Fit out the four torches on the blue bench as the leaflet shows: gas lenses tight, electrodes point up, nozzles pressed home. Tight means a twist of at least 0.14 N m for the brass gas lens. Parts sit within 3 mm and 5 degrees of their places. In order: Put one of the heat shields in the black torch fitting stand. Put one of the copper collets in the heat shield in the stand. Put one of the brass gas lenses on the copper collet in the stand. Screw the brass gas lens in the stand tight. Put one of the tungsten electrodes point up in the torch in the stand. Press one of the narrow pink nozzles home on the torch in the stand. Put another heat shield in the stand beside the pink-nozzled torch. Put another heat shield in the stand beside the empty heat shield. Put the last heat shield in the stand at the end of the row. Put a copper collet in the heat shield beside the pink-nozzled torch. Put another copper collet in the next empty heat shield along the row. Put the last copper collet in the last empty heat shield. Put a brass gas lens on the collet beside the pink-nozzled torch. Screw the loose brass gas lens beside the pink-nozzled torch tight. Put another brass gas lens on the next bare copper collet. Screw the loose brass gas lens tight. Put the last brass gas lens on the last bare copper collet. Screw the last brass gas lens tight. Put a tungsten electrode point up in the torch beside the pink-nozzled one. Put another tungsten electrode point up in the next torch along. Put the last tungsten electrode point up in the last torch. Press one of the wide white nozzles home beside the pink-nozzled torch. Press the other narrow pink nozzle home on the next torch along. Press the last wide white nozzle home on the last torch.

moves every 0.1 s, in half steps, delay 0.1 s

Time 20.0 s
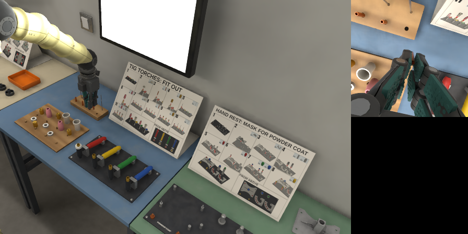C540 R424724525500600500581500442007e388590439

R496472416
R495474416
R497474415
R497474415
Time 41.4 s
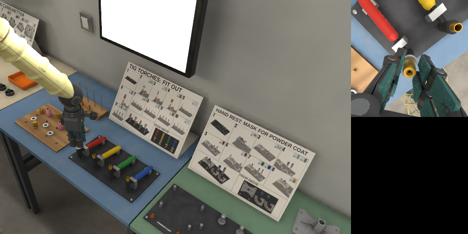C540 R422728469500600500500500400023e369575419

R500498500500440500500
R500500500500440500500
R500500500500438500500
R498500501500440500500
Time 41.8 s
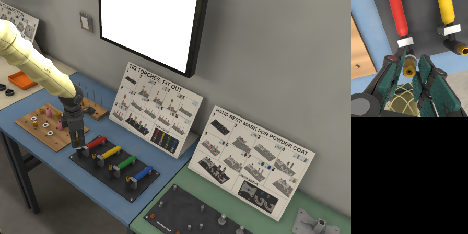C540 R422728469500600500545500411023e377575412

R497500499500440500500
R498500501500440500500
R500498500500440500500
R500500500500440500500
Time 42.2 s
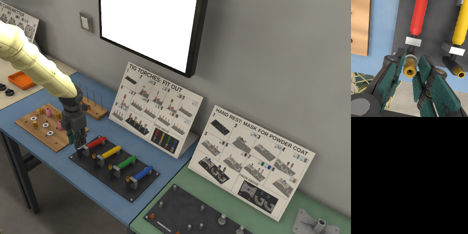C540 R422728469500600500580500441023e387575405

R500500500500440500500
R500500500500440500500
R500500500500440500500
R499500498500440500500
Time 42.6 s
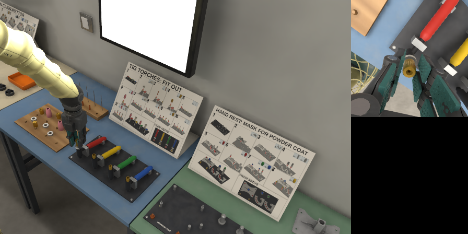C540 R422728469500600500599500483023e396577398

R498500501500440500500
R498500501500440500500
R498500501500440500500
R500500500500440500500
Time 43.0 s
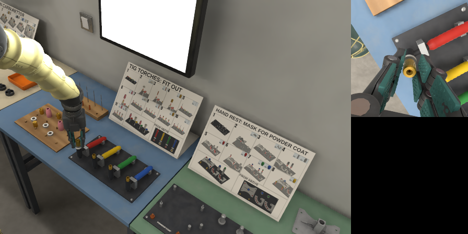C540 R422728469500600500596500529023e406581391

R500500500500440500500
R498498501500440500500
R498498501500440500500
R500500500500440500500
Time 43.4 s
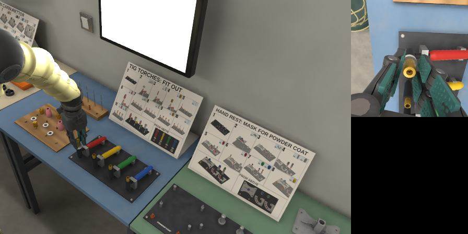C540 R422728469500600500572500569023e416586384

R500500500500440500500
R498500501500440500500
R498500501500440500500
R498500501500448500500
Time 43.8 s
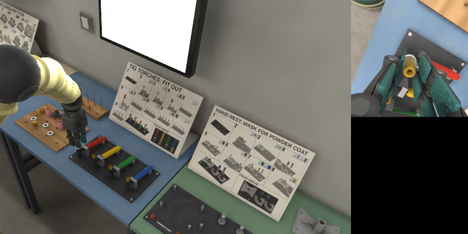C540 R422728469500600500534500594023e425592379

R500500500500472500500
R500500500500492500500
hold
hold
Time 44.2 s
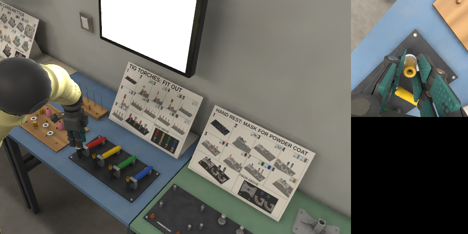C540 R422728469500600500510500600023e430596376

hold
R498500501
hold
hold
hold
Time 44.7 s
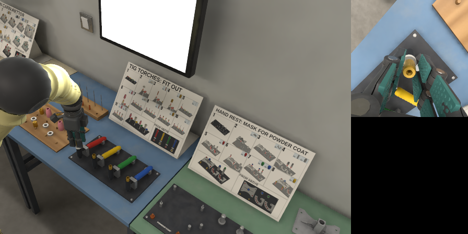C540 R422728469500600500510500600023e430595376

R500500500500500500477
hold
hold
hold
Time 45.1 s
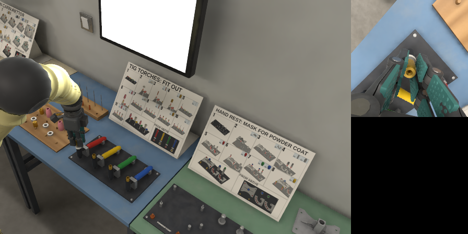C540 R422728469500600500510500600014e430595376

hold
hold
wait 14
R500498500500510500500
R498500501500536500500
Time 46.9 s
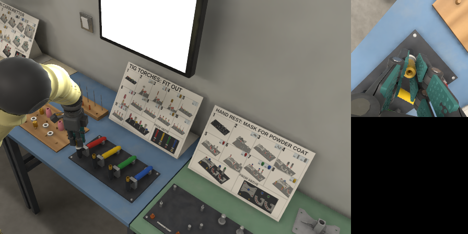C540 R422728469500600500510500600014e430596376

R498500501500560500500
R498500501500570500500
R498500501498570501500
R500500500498568501500
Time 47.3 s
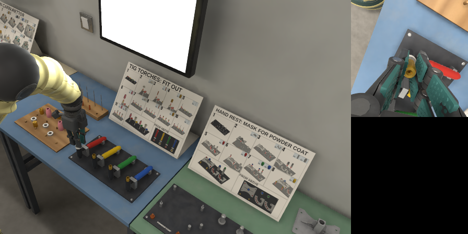C540 R422728469500600500547500588014e422589381

R500500500500568500500
R498500501500566500500
R498500501498566501500
R498500501500566500500
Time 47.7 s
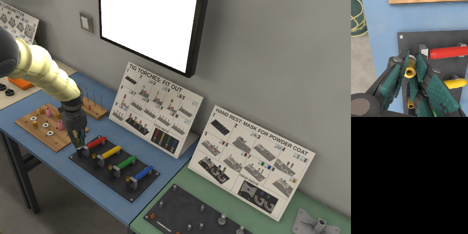C540 R422728469500600500585500553014e411583388

R498500501500566500500
R498500501498568501500
R498500501498568501500
R498500501500568500500
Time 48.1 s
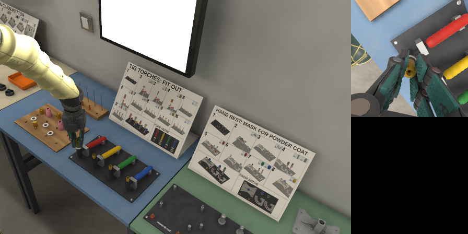C540 R422728469500600500600500504014e399578396

R498500501500568500500
R498500501498568501500
R498500501498568501500
R498500501500568500500
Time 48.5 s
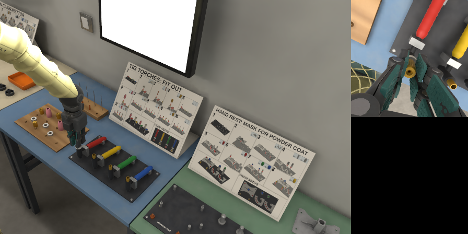C540 R422729469500600500589500454014e388575404

R498500501500570500500
R498500501500572500500
R498500501500570500500
R498498501500568500500
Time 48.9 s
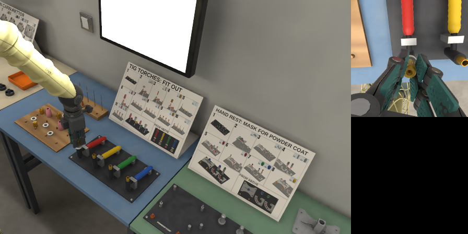C540 R422729469500600501552501414014e377575413

R498498501500568500500
R498500501500568500500
R498500501500566500500
R498500501500566500500
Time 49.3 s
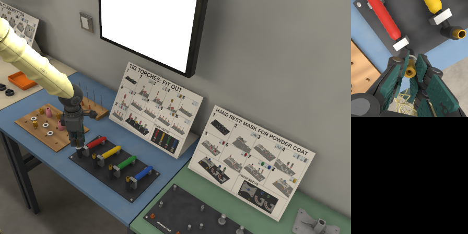C540 R422729469500600501502501400014e366575421

R498500501500564500500
R498498501500546500500
R498498501500520500500
hold
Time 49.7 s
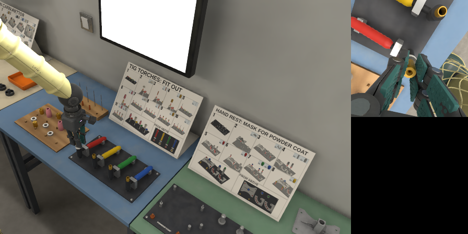C540 R422729469500600500458501409014e357578429

hold
R500500500500500500515
R500500500500500500510
hold
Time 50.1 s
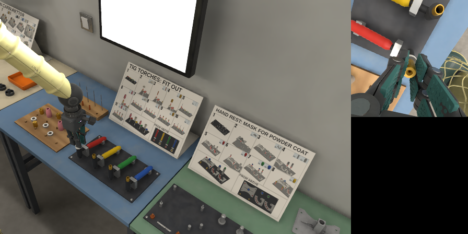C540 R422729469500600500456501410014e356578430

hold
hold
hold
hold
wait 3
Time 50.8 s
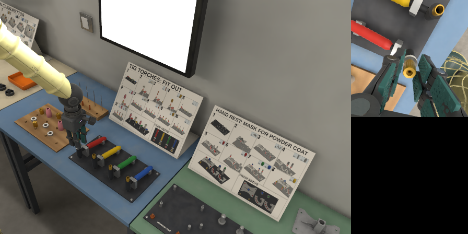C540 R422729469500600500456501410024e356578430

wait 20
Re513496489
Re533490470
Re548488458
Re554488456
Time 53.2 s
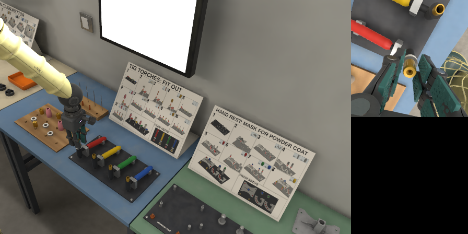C540 R422729469500600500456500410024e360577427

Re554490456
Re554494456
Re552496456
Re553498458
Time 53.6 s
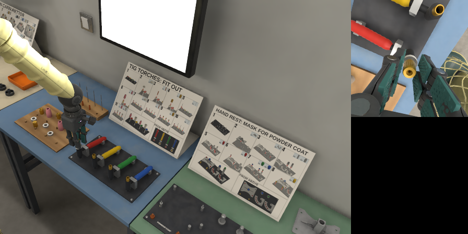C540 R422729469500600500456500410024e371575417

Re553500458
Re553504458
Re553506458
Re553506460
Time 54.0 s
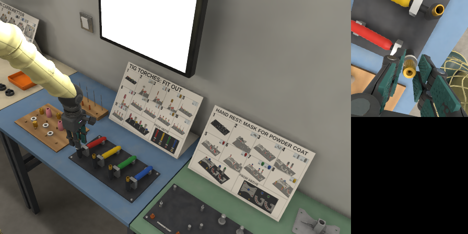C540 R422729469500600500456500410024e383575408

Re537506473
hold
hold
hold
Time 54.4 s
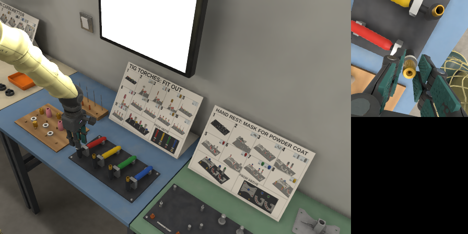C540 R422729469500600500456501410024e390576402

hold
R500500500500498500500
R500500500500480500500
R498500501500454500500
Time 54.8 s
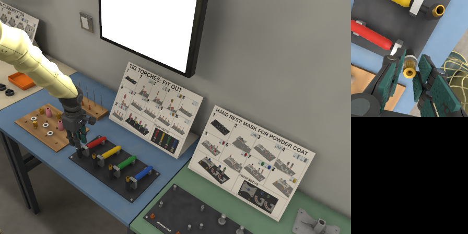C540 R422729469500600500459501409024e390576402

R499500498500442500500
R499500498500440500500
R500500500500440500500
R499500503500438500500
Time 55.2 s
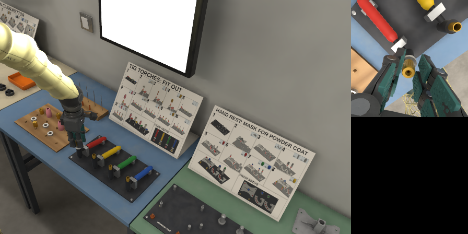C540 R422729469500600501501501400024e398578396

R498500501500440500500
R498500501500440500500
R498498501500440500500
R498500501500440500500
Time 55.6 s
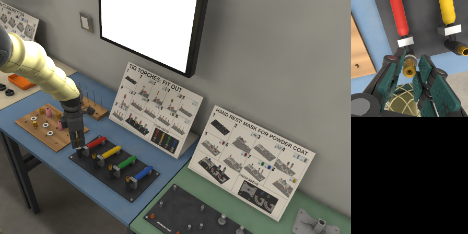C540 R422729469500600500546500411024e407581390

R500500500500440500500
R500500500500440500500
R498498501500440500500
R498500501500440500500
